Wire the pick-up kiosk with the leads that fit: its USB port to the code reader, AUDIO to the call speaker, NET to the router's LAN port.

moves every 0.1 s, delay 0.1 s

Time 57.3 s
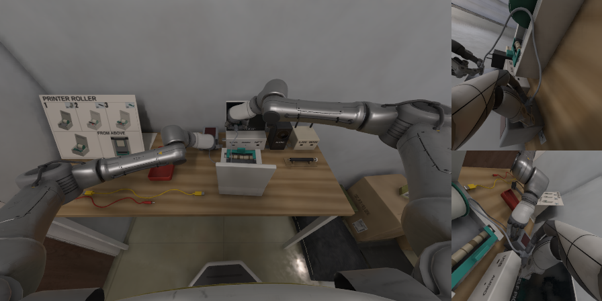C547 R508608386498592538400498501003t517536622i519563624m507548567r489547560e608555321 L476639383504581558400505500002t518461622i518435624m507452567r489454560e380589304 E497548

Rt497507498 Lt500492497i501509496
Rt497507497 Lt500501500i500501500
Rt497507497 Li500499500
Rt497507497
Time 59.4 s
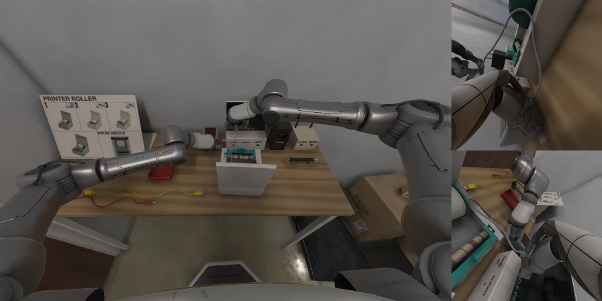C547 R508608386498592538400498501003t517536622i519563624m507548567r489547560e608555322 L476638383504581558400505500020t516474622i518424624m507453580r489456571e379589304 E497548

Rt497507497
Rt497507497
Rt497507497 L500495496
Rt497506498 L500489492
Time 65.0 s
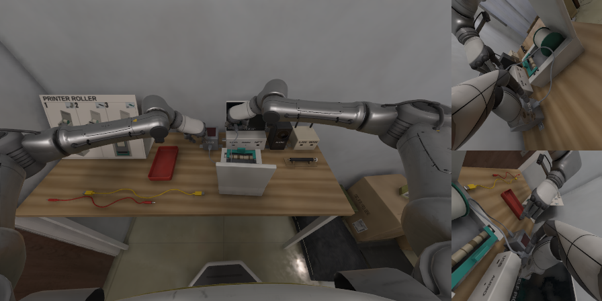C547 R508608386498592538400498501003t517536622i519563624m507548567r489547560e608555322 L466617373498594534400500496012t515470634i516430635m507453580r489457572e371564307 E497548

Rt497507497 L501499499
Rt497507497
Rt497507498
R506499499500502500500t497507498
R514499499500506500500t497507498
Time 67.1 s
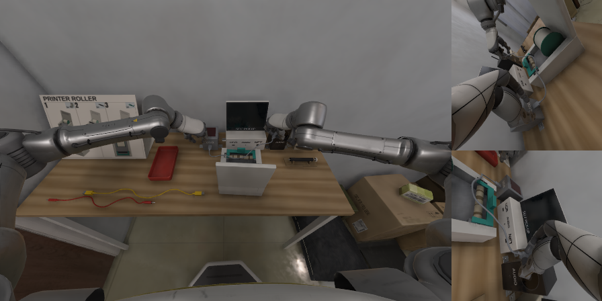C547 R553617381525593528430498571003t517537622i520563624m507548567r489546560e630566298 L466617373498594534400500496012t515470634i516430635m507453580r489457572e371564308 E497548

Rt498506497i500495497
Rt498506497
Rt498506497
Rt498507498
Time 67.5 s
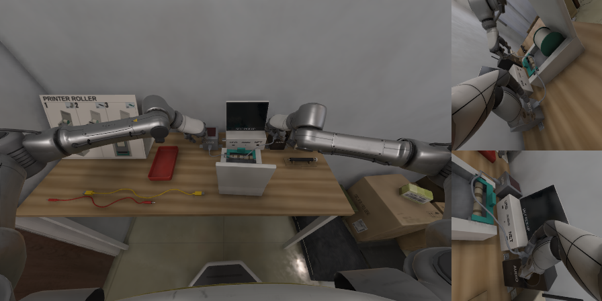C547 R553617381526593528430498572003t517537622i519563623m507548567r489546560e630566298 L466617373498594534400500496012t515470634i516430635m507453580r489457572e371564308 E497548

Rt498507498
R498499499t498507497
Rt498507497
Rt498507497
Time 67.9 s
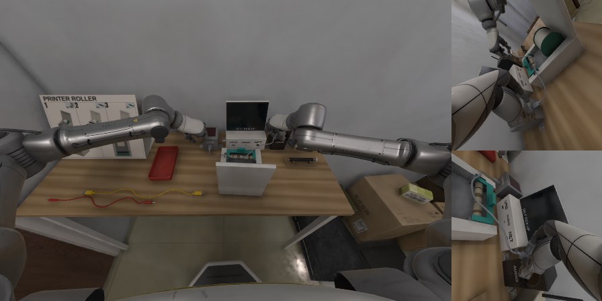C547 R553617381526593528430498572003t517537622i519563623m507548567r489546560e629566298 L466617373498594534400500496012t515470634i516430635m507453580r489457572e371564308 E497548

Rt498507497
Rt498507497
R499499499t498507498
R495499500500499500500t498507498i501495498
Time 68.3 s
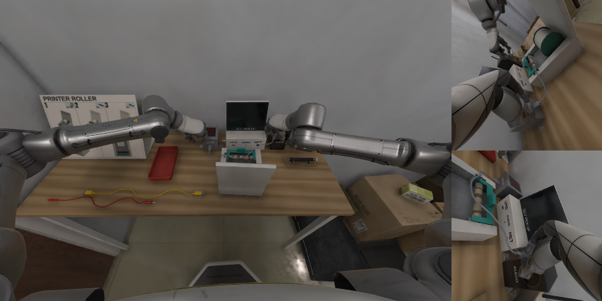C547 R553617381526592528430498572003t517537622i519563623m507548567r489546560e629566298 L466617373498594534400500496012t515470634i516430635m507453580r489457572e371564308 E497548

R489499502500498500500t498507498
R484500505500497500500t498507497
R482500508501497500500t498506497
R482500509501497500500t498506497
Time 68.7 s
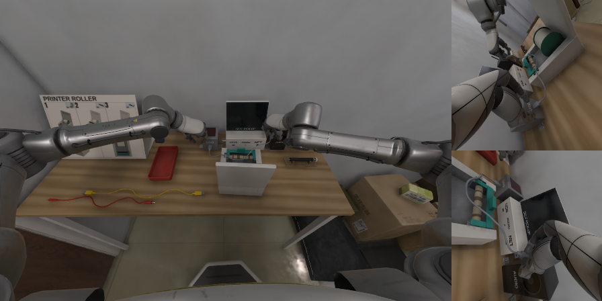C547 R548617383525593528428498569003t517537622i520563624m507548567r489546560e626568302 L466617373498594534400500496012t515470634i516430635m507453580r489457572e371564308 E497548

R484501510500496500500t498506498
R487502512500496500500t498506498
R488503515500496501500t498506498
R489506515500496501500t498506497i500495498
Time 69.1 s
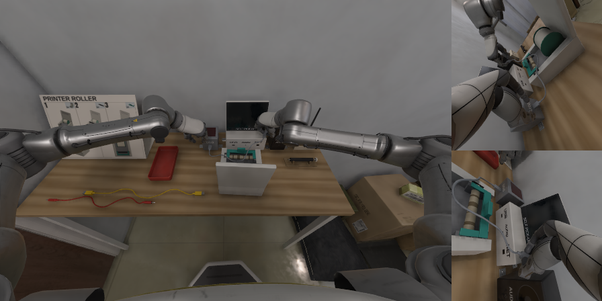C547 R542618389524592530424498565003t517537622i520563624m507548567r489546560e621569308 L466617373498594534400500496012t515470634i516430635m507453580r489457572e371564308 E497548

R490508514501496500500t498507497i500494498
R493512510501497500500t498509497i501492497
R496514505t498507498i501494498
R498513501t498507498i501495498
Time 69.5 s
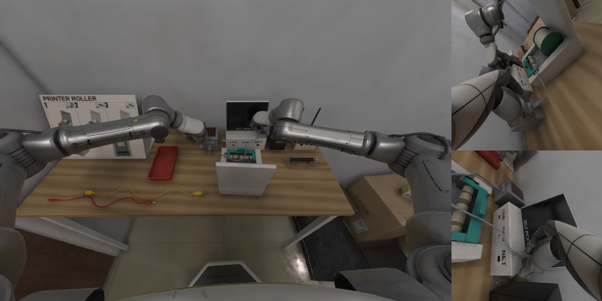C547 R538623394522593531421498562003t517537622i519563624m507548567r489546560e617572310 L466617373498594534400500496012t515470634i516430635m507453580r489457572e371564308 E497548

R499509500t498507497
R500506498500499500500t498508497i501494497
Rt498509497i501492496
Rt498509497i501490495
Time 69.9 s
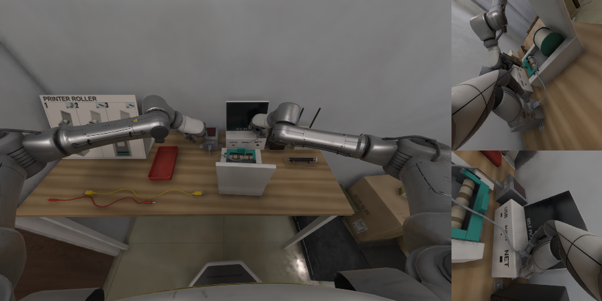C547 R538626395522592532421498561003t518537621i519564624m507548567r489547560e616574310 L466617373498594534400500496012t515470634i516430635m507453580r489457572e371564308 E497548

Rt499511497i502489495
Rt499508498i502491496
R500502498t500503499i501498499
R500501498t500499500i499500500
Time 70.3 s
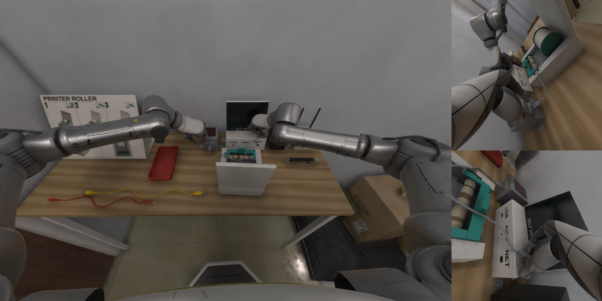C547 R538626395522592531421498561003t518537621i519564624m507548567r489547560e616574310 L466617373498594534400500496012t515470634i516430635m507453580r489457572e371564308 E497548

Ri500501500
Rt500499500i500501500
Rt500499500i500501500
Rt499496500i499503499
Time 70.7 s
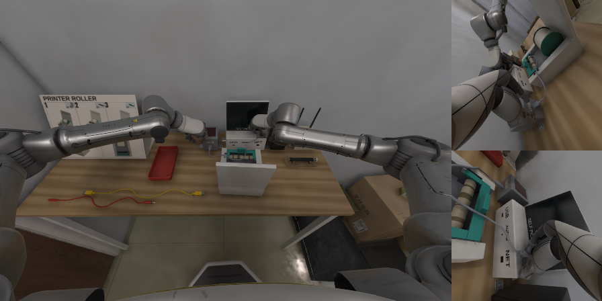C547 R538626395522593531421498561005t517536621i519566624m507548567r489547560e616574310 L466617373498594534400500496012t515470634i516430635m507453580r489457572e371564308 E497548

Rt498491501i498509499m500499504r500498504
Rm500498507r500497507
Rt499496501i499505500m500498508r500498508
Rm500500507r500499506
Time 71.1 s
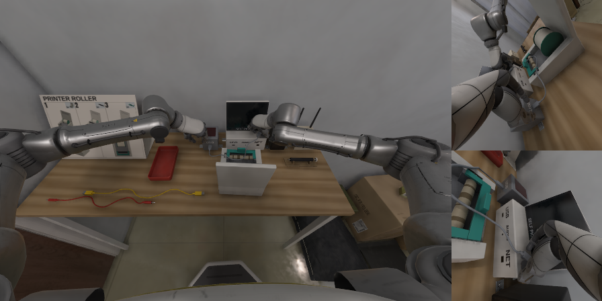C547 R538626395521593531421498561017t516528621i517574623m507547573r489544565e616574310 L466617373498594534400500496012t515470634i516430635m507453580r489457572e371564308 E497548

Rm500501505r500500504
Ri500499500m500501504r500500503
R500498499
R500494499
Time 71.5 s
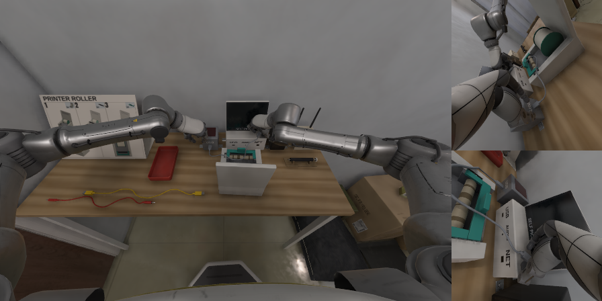C547 R538626395521593531421498561017t516528622i517574623m507547580r489544571e617574310 L466617373498594534400500496012t515470634i516430635m507453580r489457572e371564308 E497548

R500489498
R500485496499500500500
R499483494498500501500
R498484491496498502500
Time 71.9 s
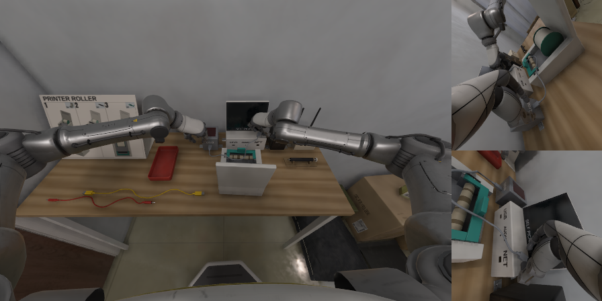C547 R538622394521593530421498561017t516528622i517574623m507547580r489544571e618570310 L466617373498594534400500496012t515470634i516430635m507453580r489457572e371564308 E497548

R498487488495497502500
R499491489495498501500
R498494491496499501500
R499497494
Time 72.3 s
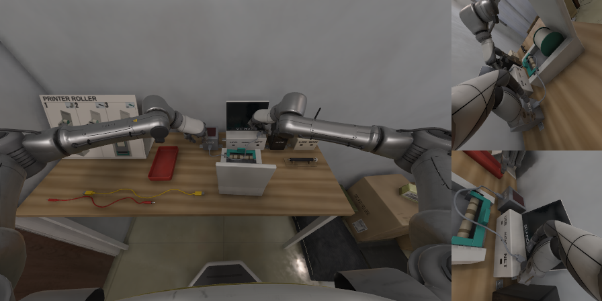C547 R537617390518595526419500559017t516528622i517574623m507547580r489544571e619566310 L466617373498594534400500496012t515470634i516430635m507453580r489457572e371564308 E497548

hold
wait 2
Rt500499501i500502502
Rt498492508i498511509
Rt495479512i498525512
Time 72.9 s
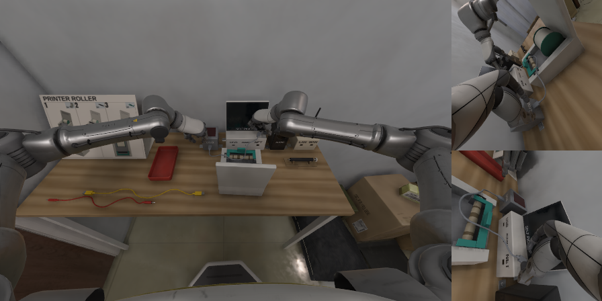C547 R537617389518595524419500559018t516527623i517575625m507547580r489544571e619566310 L466617373498594534400500496012t515470634i516430635m507453580r489457572e371564308 E497548

Rt494470510i499530508
Rt495472503i501524501
Ri501513498
Rt499492498
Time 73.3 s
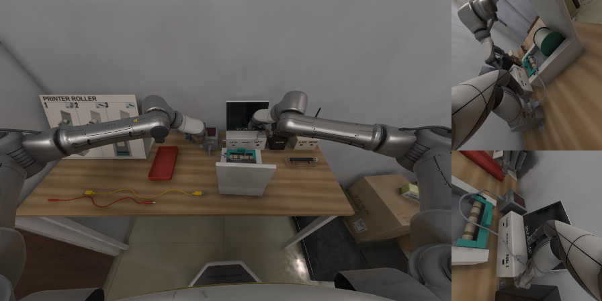C547 R537617389518595524419500559068t509494634i516609635m507547580r489544571e619566310 L466617373498594534400500496012t515470634i516430635m507453580r489457572e371564308 E497548

hold
hold
Rt500502501i500493502
Rt501506501i500489502
Rt501509501i500487501
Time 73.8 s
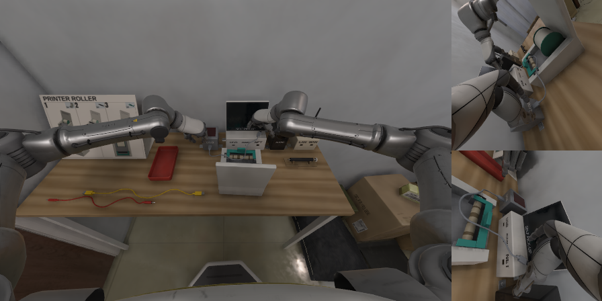C547 R537617389518595524419500559071t509491633i516608635m507547580r489544571e619566310 L466617373498594534400500496012t515470634i516430635m507453580r489457572e371564308 E497548

Rt501510501i500489500
Rt501507500i500491499
Ri500491500
R500499499t500502498i500490500
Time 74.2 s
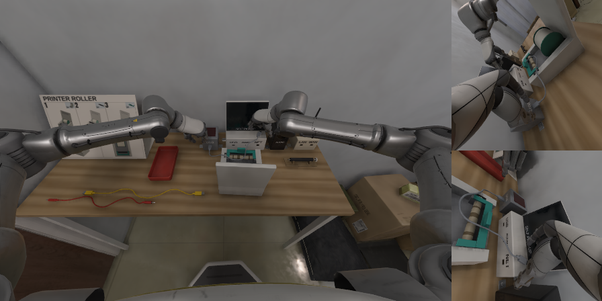C547 R537617389518595524419500559052t511502635i516593635m507547580r489544571e619566310 L466617373498594534400500496012t515470634i516430635m507453580r489457572e371564308 E497548

Rt501505499i500489500
Rt501508500i500489500
Rt502510500i500489500
Rt502511500i500495500
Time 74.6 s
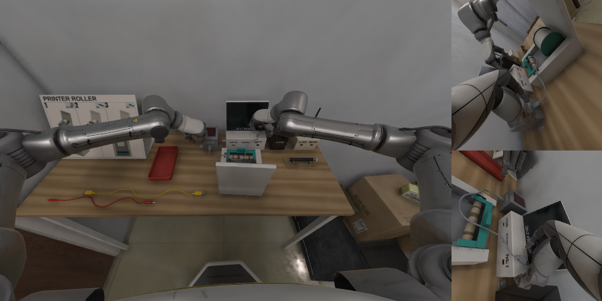C547 R537617389518595524419500559039t512508634i516580636m507547580r489544571e619566310 L466617373498594534400500496012t515470634i516430635m507453580r489457572e371564308 E497548

Rt502510500i500495500
Rt501509501i500496500
Rt501509501
Rt502510500
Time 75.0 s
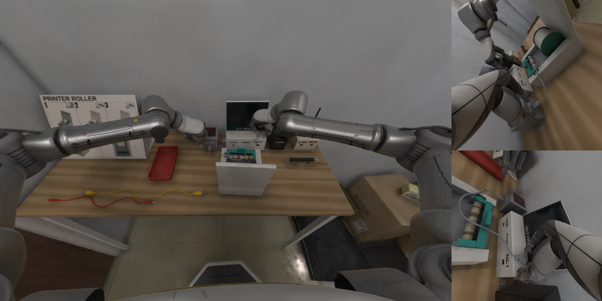C547 R537617389518595524419500559023t514521634i516573636m507547580r489544571e619566310 L466617373498594534400500496012t515470634i516430635m507453580r489457572e371564308 E497548

Rt500502499i500496499
Rt500508498i501489498m500500498r500500498
Rt501502500i499500500m499500500r500500501
Rt500505499i500498499r501500500
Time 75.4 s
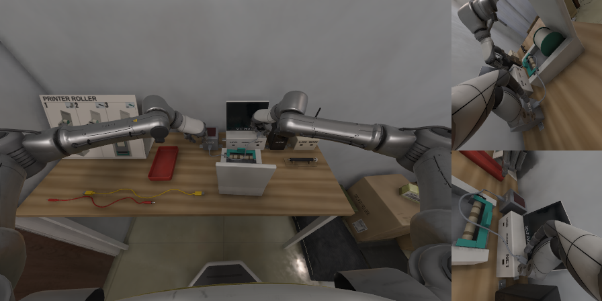C547 R537617389518595524419500559011t515529633i517566634m507547579r489544570e619566310 L466617373498594534400500496012t515470634i516430635m507453580r489457572e371564308 E497548

Rt500500501i500506501r500500501
Ri500504501
Rt500499501
hold
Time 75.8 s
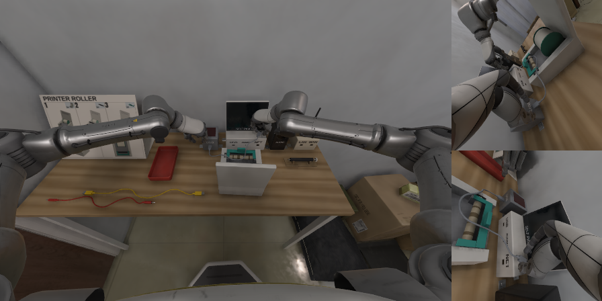C547 R537617389518595524419500559013t515530634i517571636m506547580r489544571e619566310 L466617373498594534400500496012t515470634i516430635m507453580r489457572e371564308 E497548

hold
R500499502500498501500
R500500506501496502500
R502502509502493502500
R502504509502492502500
